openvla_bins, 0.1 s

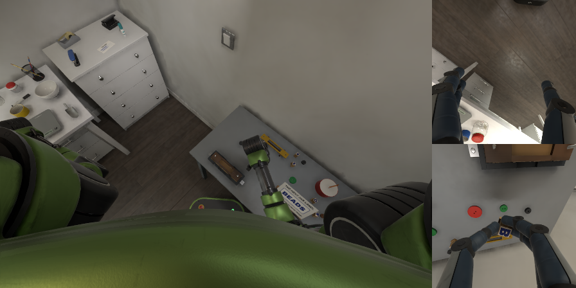R 207 73 917, 0 8 100, -75 -66 6, 8, tips 0 -16 146, 12 4 145, -12 15 147. L -721 99 790, 0 39 92, -8 92 -39, 126, tips 0 75 145, 12 -74 147, -12 -74 147. Base. Camera 1029, 0 -39 -92

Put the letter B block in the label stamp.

121 131 128 120 122 99 0 128 128 128 128 128 128 128 128 128 128 128 128 128 128 128 255 128 128 128 128 128 128 128 128 128 128 128 128
